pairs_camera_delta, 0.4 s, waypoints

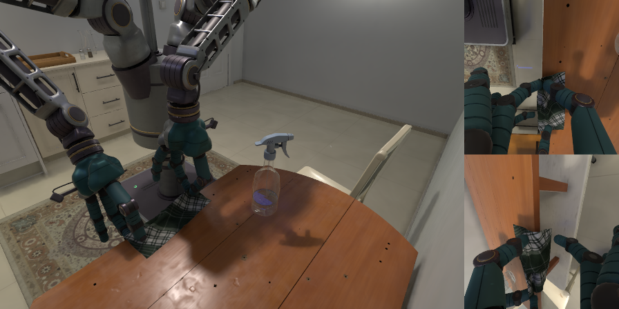R -274 214 723, 49 87 4, -58 29 76, 63, tips 0 -47 232, 37 164 207, 0 44 235, -37 164 207. L -131 98 820, -2 85 53, 77 35 -54, 0, tips 0 18 232, 37 -138 227, 0 -10 235, -37 -124 232. Camera 1354, 2 -85 -53

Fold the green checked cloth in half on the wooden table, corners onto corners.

R: position x=-7 y=-2 z=+5 rotation rx=-0.1 ry=+0.4 rz=-0.8 grip=-3 thumb thumb_x=+0 thumb_y=+2 thumb_z=+0 index index_x=+0 index_y=+0 index_z=+0 middle middle_x=+0 middle_y=+0 middle_z=+0 ring ring_x=+0 ring_y=+0 ring_z=+0 | L: position x=+0 y=+0 z=+0 thumb thumb_x=+0 thumb_y=-14 thumb_z=-6 index index_x=+0 index_y=-3 index_z=-3 middle middle_x=+0 middle_y=+22 middle_z=-10 ring ring_x=+0 ring_y=+0 ring_z=+0
